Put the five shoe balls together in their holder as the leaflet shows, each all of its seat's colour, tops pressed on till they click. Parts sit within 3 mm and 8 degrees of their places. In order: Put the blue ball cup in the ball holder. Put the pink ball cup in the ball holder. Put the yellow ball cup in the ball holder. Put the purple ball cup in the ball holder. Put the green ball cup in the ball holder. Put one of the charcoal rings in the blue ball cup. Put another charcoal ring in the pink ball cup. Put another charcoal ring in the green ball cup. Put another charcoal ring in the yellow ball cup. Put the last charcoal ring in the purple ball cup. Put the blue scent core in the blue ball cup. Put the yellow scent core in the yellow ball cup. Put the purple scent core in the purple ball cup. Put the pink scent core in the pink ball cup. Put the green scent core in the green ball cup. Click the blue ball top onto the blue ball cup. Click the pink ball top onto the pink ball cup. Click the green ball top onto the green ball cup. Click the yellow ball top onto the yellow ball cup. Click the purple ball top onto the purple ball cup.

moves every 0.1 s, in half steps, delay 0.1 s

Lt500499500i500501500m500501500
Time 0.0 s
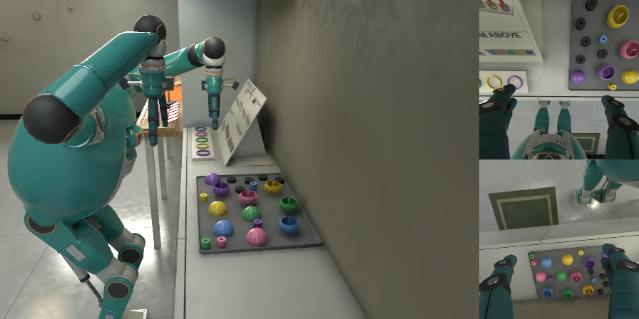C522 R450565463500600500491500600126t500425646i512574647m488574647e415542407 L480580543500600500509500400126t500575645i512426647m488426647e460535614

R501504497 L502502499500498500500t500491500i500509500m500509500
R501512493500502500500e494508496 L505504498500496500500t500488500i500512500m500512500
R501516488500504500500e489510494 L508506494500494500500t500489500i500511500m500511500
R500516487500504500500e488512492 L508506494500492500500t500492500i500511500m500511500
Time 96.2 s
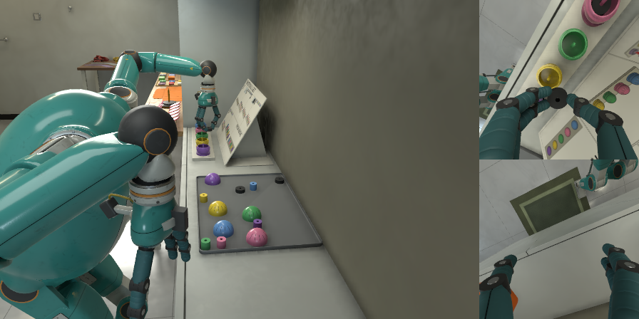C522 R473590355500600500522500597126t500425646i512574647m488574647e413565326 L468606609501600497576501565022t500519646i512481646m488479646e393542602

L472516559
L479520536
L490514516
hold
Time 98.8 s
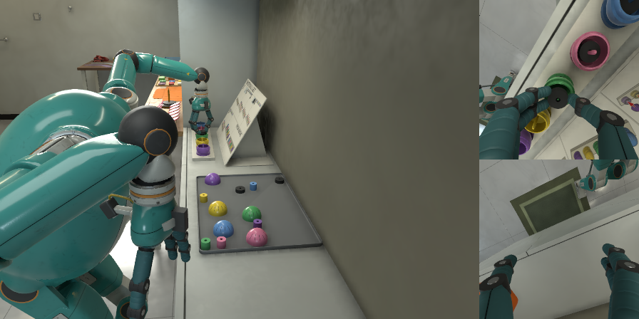C522 R473590355500600500522500597126t500425646i512574647m488574647e413565326 L461614623500600497576501565027t500522646i512479646m488477647e391541601

L507462481500498500500t500507499i500493500m500494500
L514452458500496500500m500497500
L526462431500494500500
L534482412500492500500t500501500i500499501e516508506
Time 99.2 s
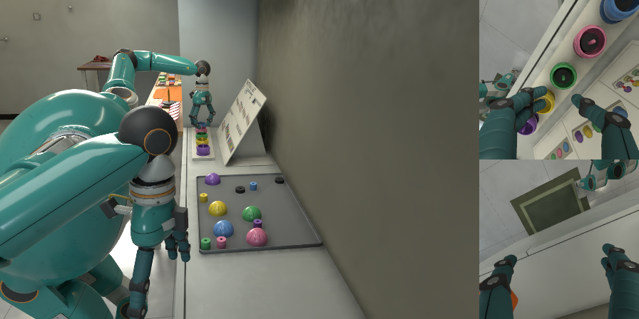C522 R473590355500600500522500597126t500425646i512574647m488574647e413565326 L464606614501600498575501567039t500529645i512473646m488472647e391540601

L536496402501492502500
L535498398500492500500
L530500398500490500500
L530498396500490500500
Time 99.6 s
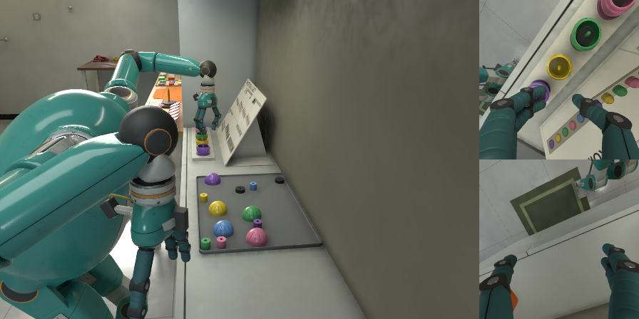C522 R473590355500600500522500597126t500425646i512574647m488574647e413565326 L472605591501600499570500572039t500529645i512473647m488472647e398542603

L530502394500492500500
L530504394498492501500
L533504395498490501500
L533502399500490500500
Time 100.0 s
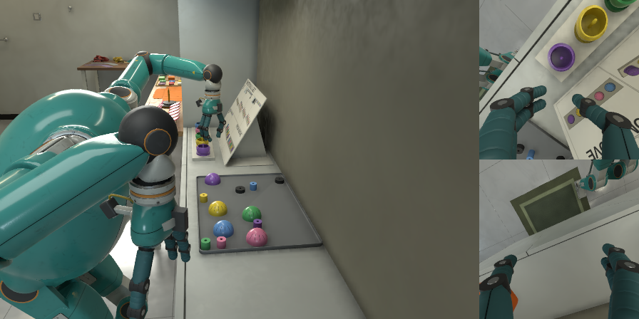C522 R473590355500600500522500597126t500425646i512574647m488574647e413565326 L479605568500600499565500576039t500529645i512473647m488472647e413544603

L534502396500492500500e592510489
L537502393500492500500e600504478
L542500395500490500500
L545498400498490501500
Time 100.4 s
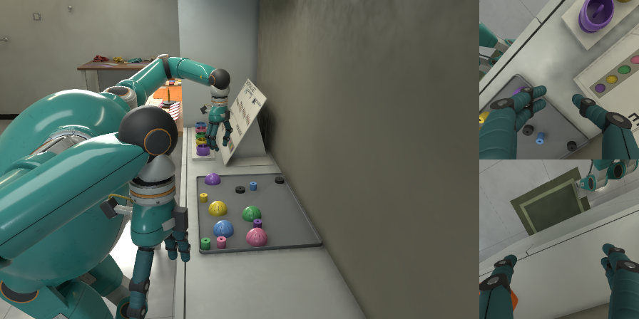C522 R473590355500600500522500597126t500425646i512574647m488574647e413565326 L487606545500600500560500580039t500529645i512473647m488472647e435546598

L544498403498490501500
L542498404499492498500
L543502401499492498500
L547508401500492500500e588502427
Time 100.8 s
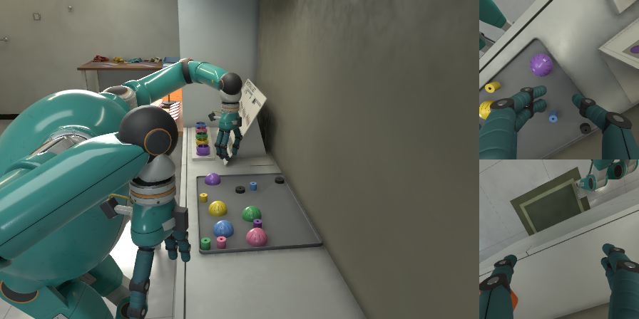C522 R473590355500600500522500597126t500425646i512574647m488574647e413565326 L496606523500600500554500584039t500529645i512473647m488472647e457548586

L543522416500492500500
L534536436499494498500
L517546461499496498500
L505546482
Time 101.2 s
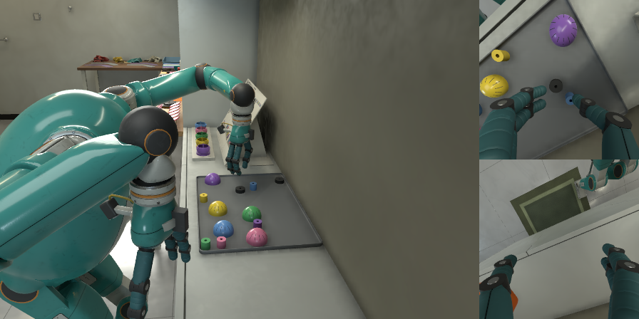C522 R473590355500600500522500597126t500425646i512574647m488574647e413565326 L504613508500600500550500587039t500529645i512473647m488472647e469551574

L502528495
L500508500
L500500500500500500500
hold
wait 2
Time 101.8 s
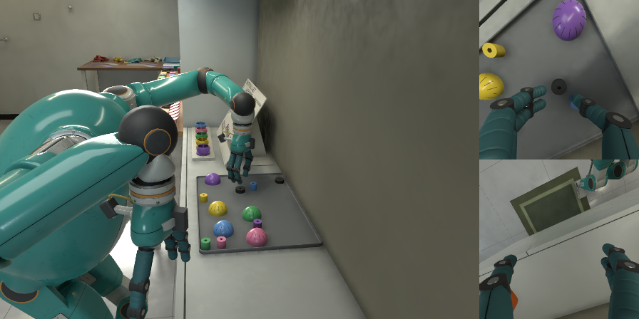C522 R473590355500600500522500597126t500425646i512574647m488574647e413565326 L504616507500600500550500587039t500529645i512473647m488472647e470553573

hold
L499512503
L497528503
L497538503
L498538501
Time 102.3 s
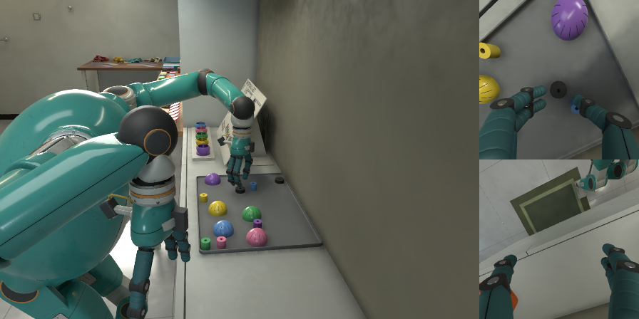C522 R473590355500600500522500597126t500425646i512574647m488574647e413565326 L504622508500600500550500587039t500529645i512473647m488472647e470555574

L498530501
L499522503
L498512501
hold
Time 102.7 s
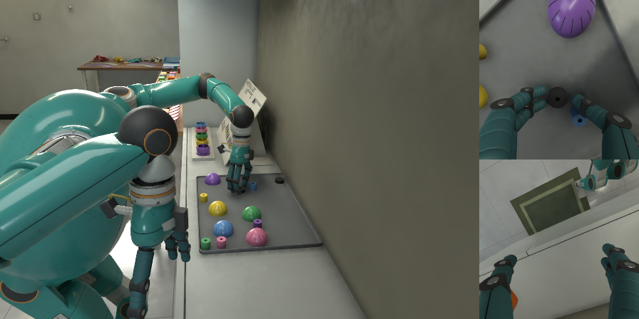C522 R473590355500600500522500597126t500425646i512574647m488574647e413565326 L503627508500600500550500587039t500529645i512473647m488472647e470558574

hold
Li500499500
Lt500496500i500505500m500504500
L501500502t500495500i500506500m500505500
L503502501m500505500
Lt500495500i500506500m500505500
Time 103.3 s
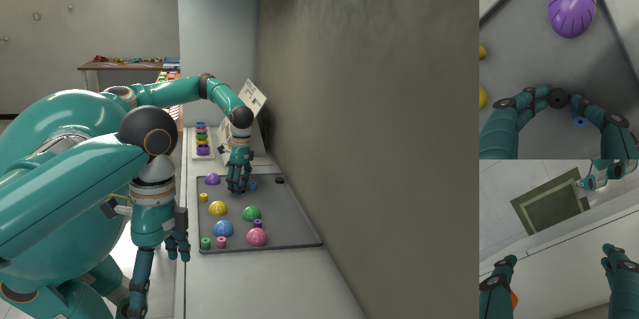C522 R473590355500600500522500597126t500425646i512574647m488574647e413565326 L504627508500600500550500587030t500524645i512478647m488476647e470558574

Lt500495500i500506500m500505500
L500504500m500505500
L502506499t500501500i500501500m500505500
Lt500496499i500503499m500502499
Lt500492497i500506498m500504498
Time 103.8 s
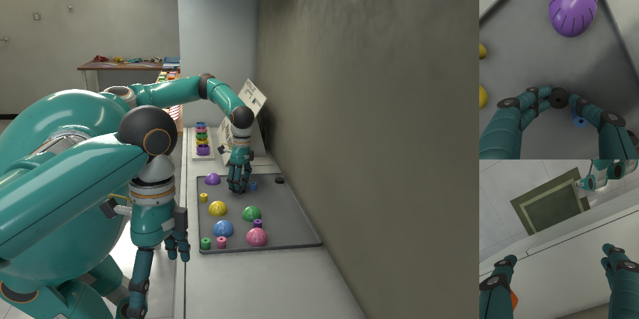C522 R473590355500600500522500597126t500425646i512574647m488574647e413565326 L504627508500600500550500587025t500522645i512481647m488480646e471558574

Lt500488496i500508497m500506497
L501504502m500506498
L502488504t500490497
L502470504
L502454499
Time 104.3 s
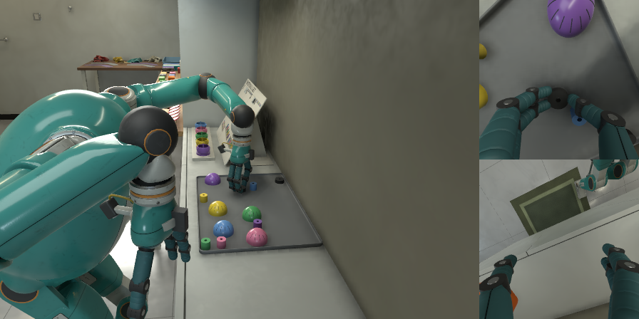C522 R473590355500600500522500597126t500425646i512574647m488574647e413565326 L504624508500600500550500587023t500521645i512481646m488480646e470557574

L501450497
L499468498
hold
hold
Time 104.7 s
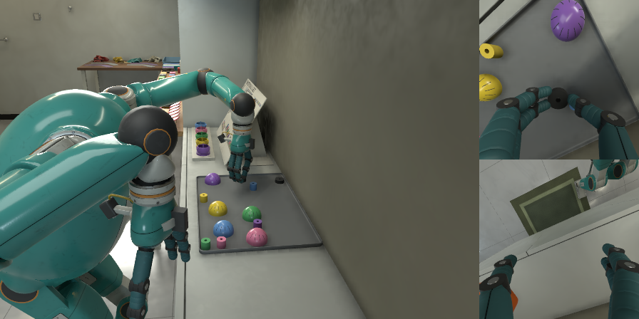C522 R473590355500600500522500597126t500425646i512574647m488574647e413565326 L504617508500600500550500587023t500521645i512481646m488480646e470554574

hold
L497474503e496480500
L495450513
L482448543
L468460574
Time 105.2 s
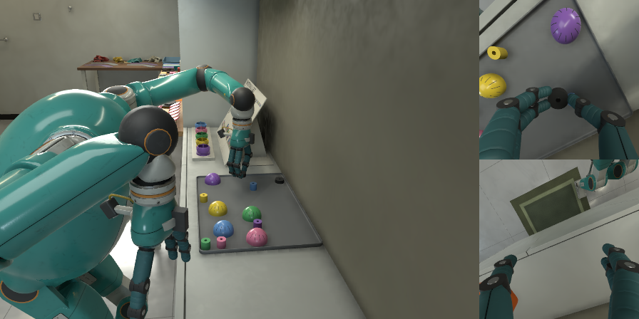C522 R473590355500600500522500597126t500425646i512574647m488574647e413565326 L503610510500600500550500587023t500521645i512481646m488480646e466549578

L464476594
L463490603
L460498604
L454498600
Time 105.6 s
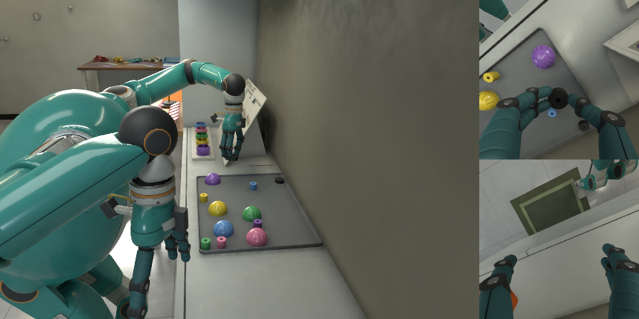C522 R473590355500600500522500597126t500425646i512574647m488574647e413565326 L495605531500600500550500587023t500521645i512481646m488480646e447547593

L451496599
L455494600
L462498599
L462504599
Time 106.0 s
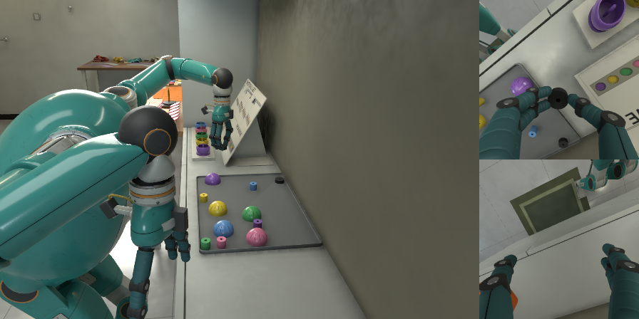C522 R473590355500600500522500597126t500425646i512574647m488574647e413565326 L485605554500600500550500587023t500521645i512481646m488480646e424545602

L458504601
L454504600
L451502599
L455500600
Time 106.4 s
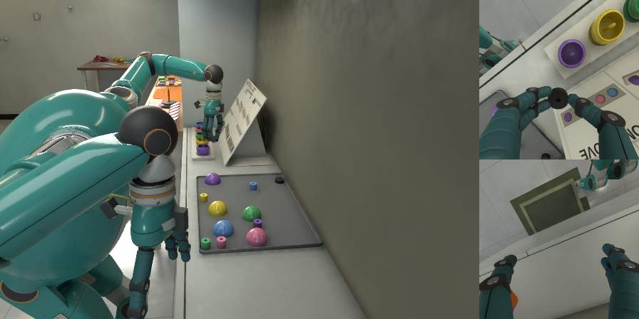C522 R473590355500600500522500597126t500425646i512574647m488574647e413565326 L475606576500600500550500587023t500521645i512481646m488480646e403542603

L461504597e438496493
L466512588
L475518566500500500500
L482522541
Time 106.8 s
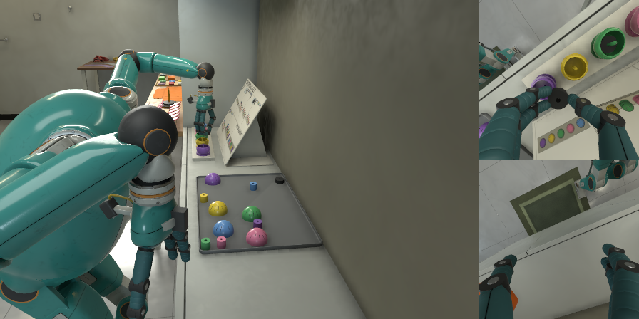C522 R473590355500600500522500597126t500425646i512574647m488574647e413565326 L467607596500600500550500587023t500521645i512481646m488480646e392541602

L491516519
L498504505
hold
L500500500
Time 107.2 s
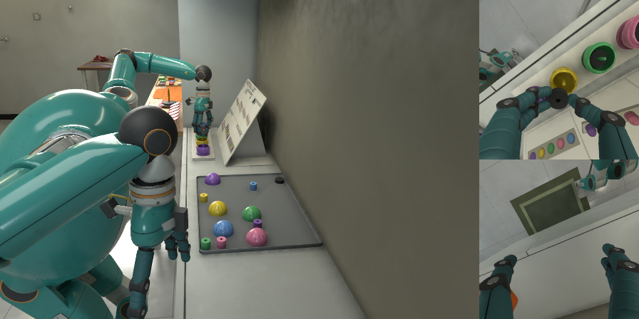C522 R473590355500600500522500597126t500425646i512574647m488574647e413565326 L465610600500600500550500587023t500521645i512481646m488480646e391541601

hold
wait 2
L497500508
L492502517
L490506518
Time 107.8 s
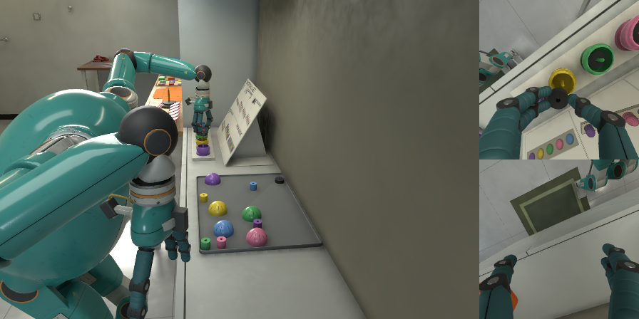C522 R473590355500600500522500597126t500425646i512574647m488574647e413565326 L464610602500600500550500587023t500521645i512481646m488480646e390541601

L491510513
L495512509
L498512505
L501512502
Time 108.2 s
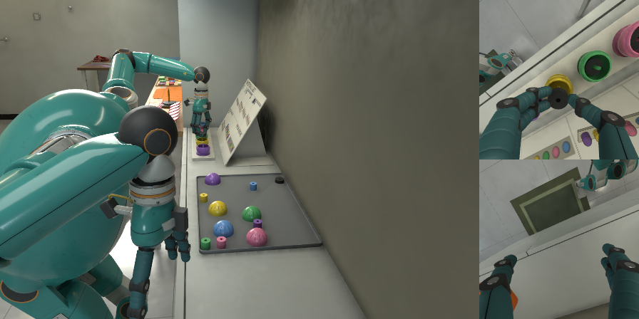C522 R473590355500600500522500597126t500425646i512574647m488574647e413565326 L463612604500600500550500587023t500521645i512481646m488480646e389541601

L500514500
L499516498
L497514499
L499508498
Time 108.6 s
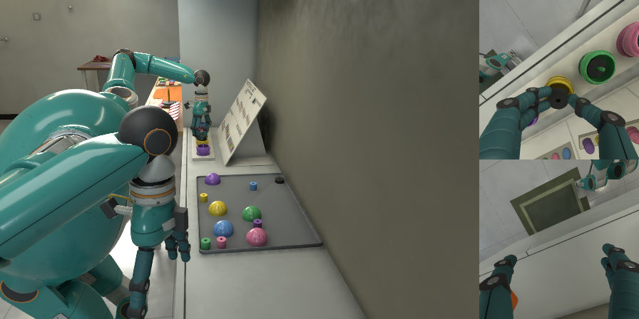C522 R473590355500600500522500597126t500425646i512574647m488574647e413565326 L463616604500600500550500587023t500521645i512481646m488480646e390541601

hold
L500500500
hold
Lt500493498i500505499m500505499
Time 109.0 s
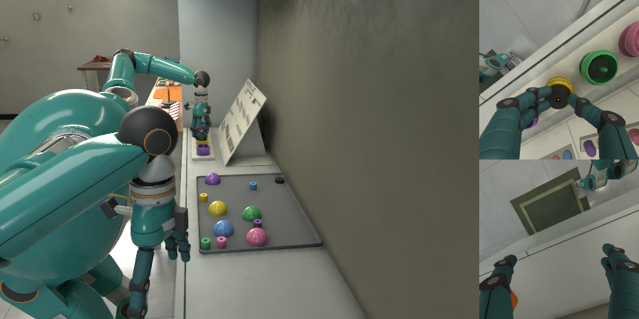C522 R473590355500600500522500597126t500425646i512574647m488574647e413565326 L463616604500600500550500587023t500521645i512481646m488480646e390541601

Lt500498500i500502500m500502500
L502498499t500501500i500499500m500499500
L501498502t500502500i500498500m500498500
L501496502t500503500i500497500m500497500
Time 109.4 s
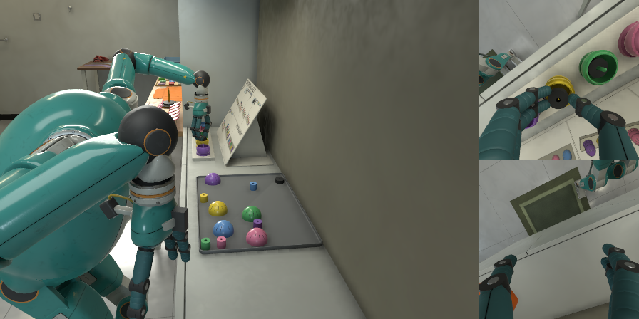C522 R473590355500600500522500597126t500425646i512574647m488574647e413565326 L463616604500600500550500587026t500523645i512480647m488479647e390541601

L500488500t500504500i500496500m500496500
L502478499t500505500i500494500m500495500
L509466487500492500500
L520458471499484498500m500497500
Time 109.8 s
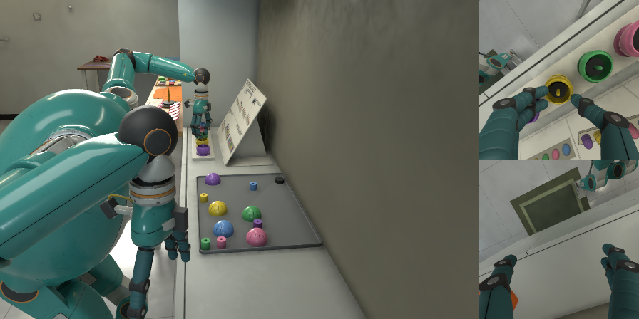C522 R473590355500600500522500597126t500425646i512574647m488574647e413565326 L464611603500600500547500588036t500528646i512474647m488474647e390540601

L530468451498476496500
L535484438498468496500
L534496430498466496500
L530502427498466496500
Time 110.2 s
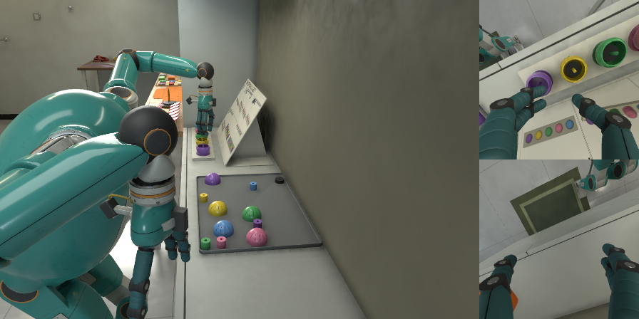C522 R473590355500600500522500597126t500425646i512574647m488574647e413565326 L471606590503600499527500596038t500528645i512473647m488473647e395541602

L529502419498466496500
L527500411498466496500
L527498404498474496500
L526496402498484496500
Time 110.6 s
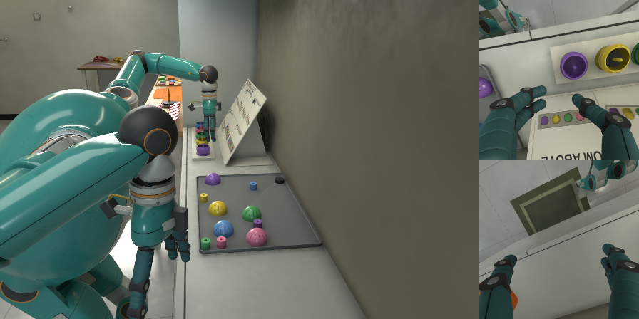C522 R473590355500600500522500597126t500425646i512574647m488574647e413565326 L477606570506600500504500600038t500528645i512473647m488473647e407543603

L532496402499490498500
L538498401e601512489
L549500405e609510479
L560502411e611508469
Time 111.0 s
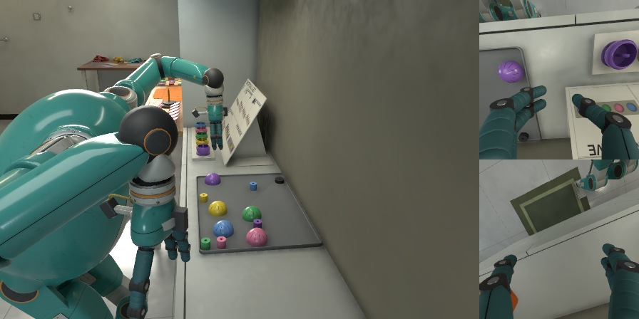C522 R473590355500600500522500597126t500425646i512574647m488574647e413565326 L486606549507600500499500600038t500528645i512473647m488473647e428545601

L572502423
L582500434
L590500446
L595498457
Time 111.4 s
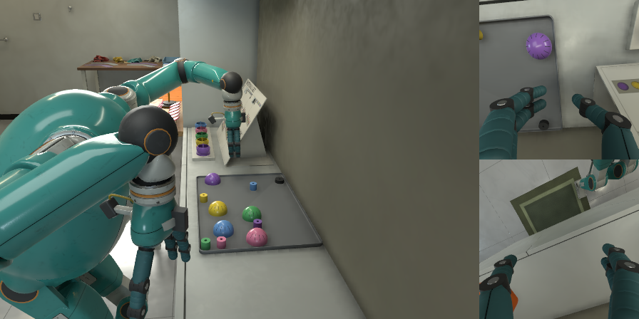C522 R473590355500600500522500597126t500425646i512574647m488574647e413565326 L503606534506600500499500600038t500528645i512473647m488473647e451548591

L599500466
L599502472
L599504481e558504440
L594508490e549508444
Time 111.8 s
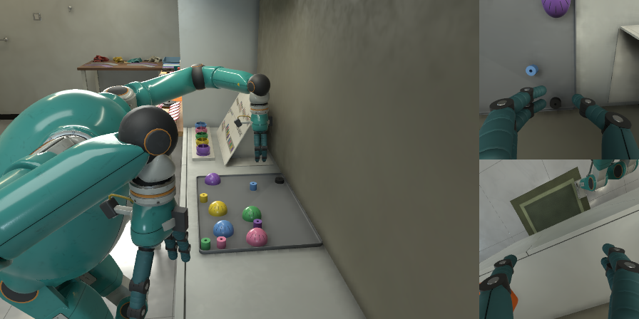C522 R473590355500600500522500597126t500425646i512574647m488574647e413565326 L525606527506600500499500600038t500528645i512473647m488473647e467551577

L573532495e536522459
L550560499e525532473
L528560503
L508548503
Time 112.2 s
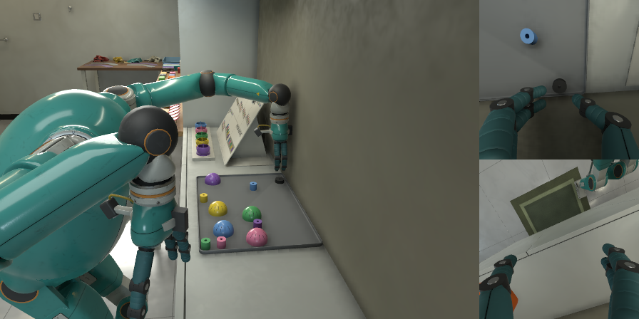C522 R473590355500600500522500597126t500425646i512574647m488574647e413565326 L537616526506600500499500600038t500528645i512473647m488473647e473556570

L501526502
hold
hold
hold
hold
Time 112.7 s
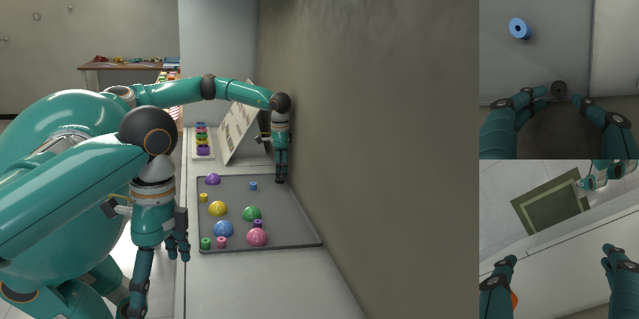C522 R473590355500600500522500597126t500425646i512574647m488574647e413565326 L538620527507600500499500600038t500528645i512473647m488473647e473558570

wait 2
L501516502
L501532502
L501534502
L501524502
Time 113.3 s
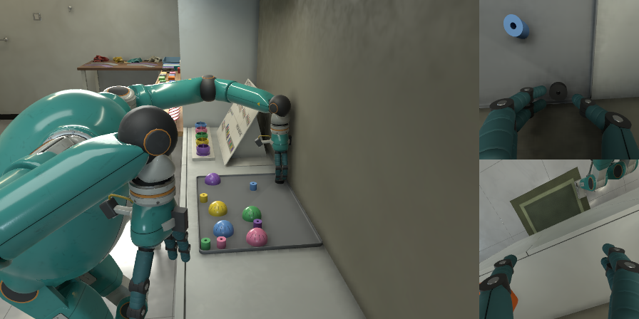C522 R473590355500600500522500597126t500425646i512574647m488574647e413565326 L538624527507600500499500600038t500528645i512473647m488473647e473560571

L500512500
L500504500
hold
hold
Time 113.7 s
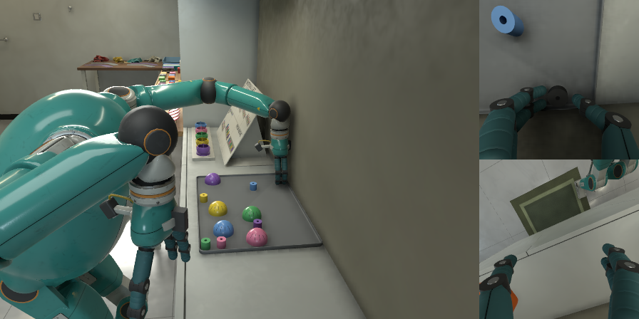C522 R473590355500600500522500597126t500425646i512574647m488574647e413565326 L538626527507600500499500600038t500528645i512473647m488473647e473561571

Lt500496500i500505500m500504500
L500502500t500495500m500505500
L500504500t500495500i500505500m500505500
Lt500495500i500505500m500505500
Lt500495500i500505500m500505500
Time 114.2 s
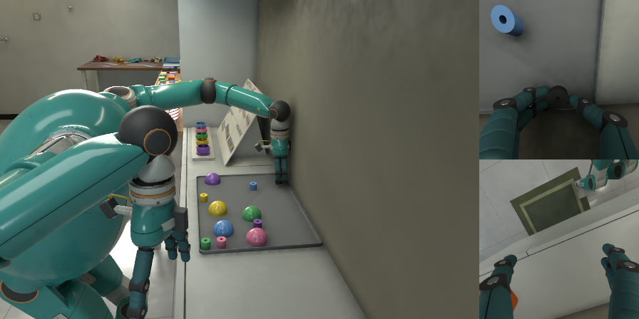C522 R473590355500600500522500597126t500425646i512574647m488574647e413565326 L538626527507600500499500600028t500523645i512477647m488478647e473561571

L500504500t500495500i500505500m500505500
Lt500500499i500502500m500505500
L499504503t500497499i500503499m500502499
Lt500493497i500505498m500504498
Lt500489497i500507498m500506498
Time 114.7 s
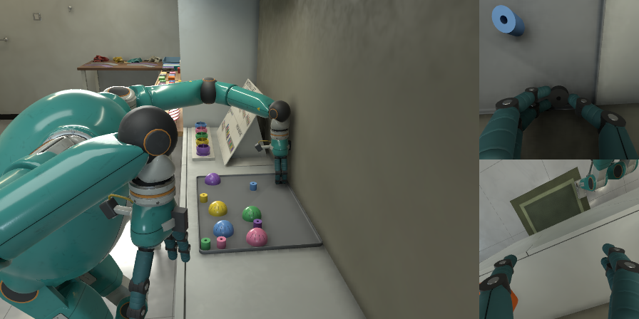C522 R473590355500600500522500597126t500425646i512574647m488574647e413565326 L538627527507600499499501600024t500521645i512480646m488481647e473561571

L500490500m500506498
L500476500i500507498
L502460499i500508498m500507498
L502456499
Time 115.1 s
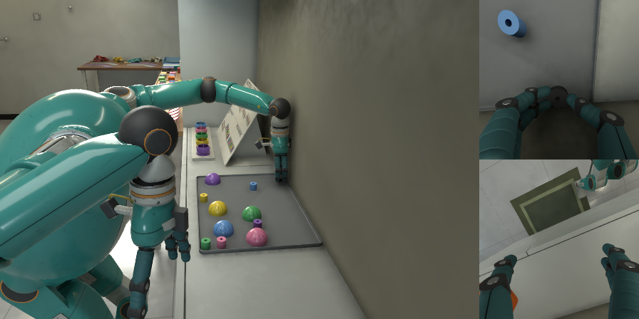C522 R473590355500600500522500597126t500425646i512574647m488574647e413565326 L538622527507600500499500600022t500520645i512480646m488481646e473559571

L502472499
hold
hold
L497476499
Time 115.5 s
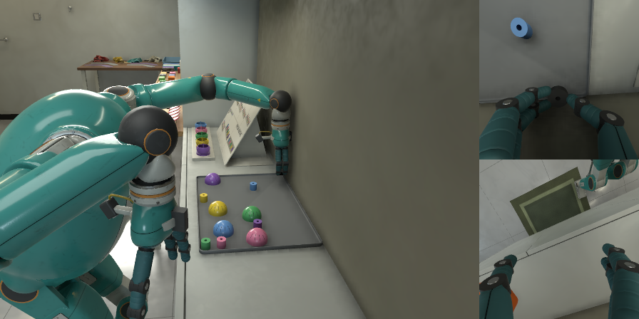C522 R473590355500600500522500597126t500425646i512574647m488574647e413565326 L538618527507600500499500600022t500520645i512480646m488481646e473558570

L489450501
L465444505
L439452510
L417472516
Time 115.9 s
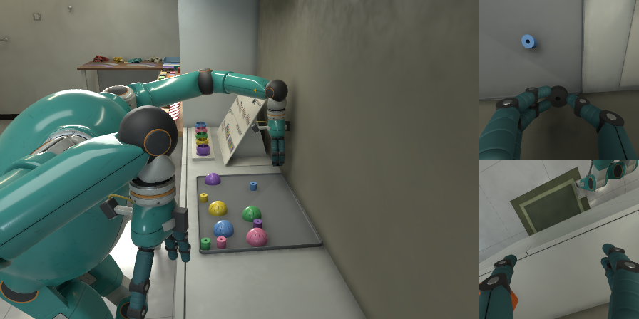C522 R473590355500600500522500597126t500425646i512574647m488574647e413565326 L530607528507600500499500600022t500520645i512480646m488481646e469552575

L406494521
L404504531
L406502539499500503500e428486559
L411500550e419482555
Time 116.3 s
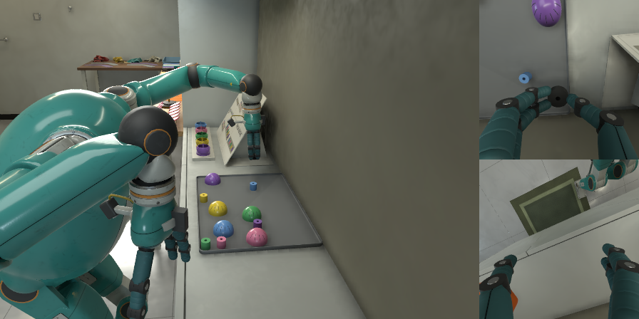C522 R473590355500600500522500597126t500425646i512574647m488574647e413565326 L510606534507600500499500600022t500520645i512480646m488481646e454549589

L417500560
L430500572
L441498582499500503500
L446502589
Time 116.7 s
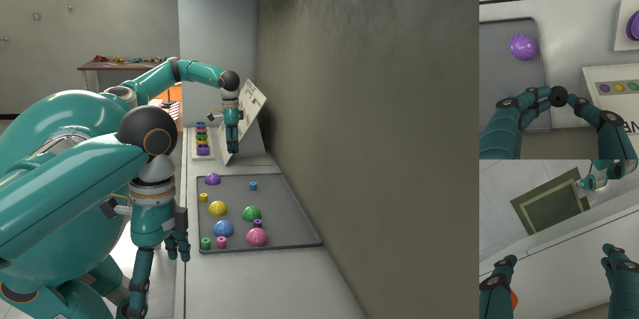C522 R473590355500600500522500597126t500425646i512574647m488574647e413565326 L493606550507600499499501600022t500520645i512480646m488481646e433547600

L447502590
L445502587
L442502584
L437504575501500502500
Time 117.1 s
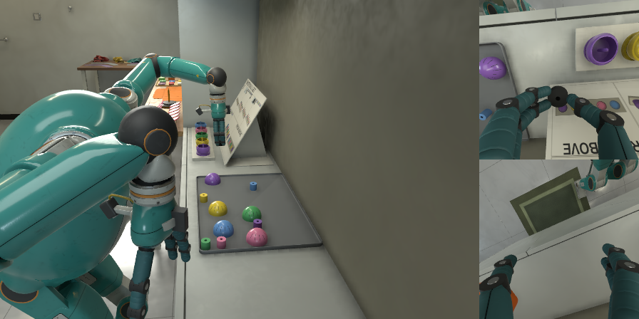C522 R473590355500600500522500597126t500425646i512574647m488574647e413565326 L481607569506600499499501600022t500520645i512480646m488481646e411544603

L436508562
L450514545
L471518529
L488512512
